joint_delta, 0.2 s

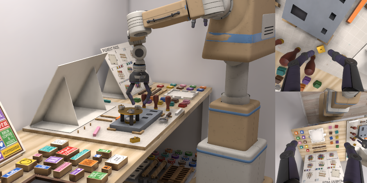R joints 132 30 -93 124 -84 40 96, 287 -196 401, 0 0 -100, 0 100 0, 126, tips 0 -74 146, 0 74 147. L joints 75 19 -101 77 -71 -11 12, 400 189 57, 0 0 -100, 72 70 0, 36, tips 0 27 146, 0 -26 147. Torso joints 599. Base. Camera -598 1701 540, 54 -81 -23, -83 -56 1

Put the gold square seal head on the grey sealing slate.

L491496495486511497490501t500500500i500500500 B500500500
